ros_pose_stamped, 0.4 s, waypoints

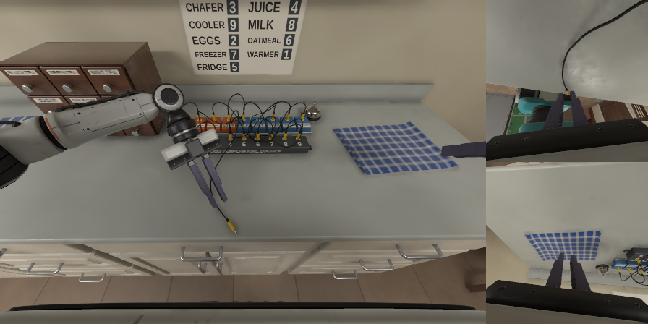R 427 -504 154, 64 -10 -76, 16 99 0, 17. L 356 63 54, -56 -40 -72, 57 -82 1, 17. Base. Head 0 50. Camera 147 0 451, 64 0 -77, 0 -100 0
right_pose: {position: {x: 0.4275, y: -0.5036, z: 0.1539}, orientation: {x: 0.076, y: 0.936, z: -0.028, w: 0.342}}
right_gripper: {position: 0.0167}
left_pose: {position: {x: 0.3558, y: 0.0633, z: 0.0540}, orientation: {x: 0.887, y: 0.276, z: -0.353, w: 0.116}}
left_gripper: {position: 0.0171}
base: {forward: 0.0000, left: 0.0000, turn_left: 0.000}
head: {pan: -0.001, tilt: 0.873}

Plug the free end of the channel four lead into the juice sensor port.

right_pose: {position: {x: 0.4274, y: -0.5038, z: 0.1538}, orientation: {x: 0.076, y: 0.936, z: -0.028, w: 0.342}}
left_pose: {position: {x: 0.3147, y: 0.0355, z: 0.0217}, orientation: {x: 0.877, y: 0.290, z: -0.363, w: 0.119}}
base: {forward: -0.0001, left: 0.0000, turn_left: 0.000}
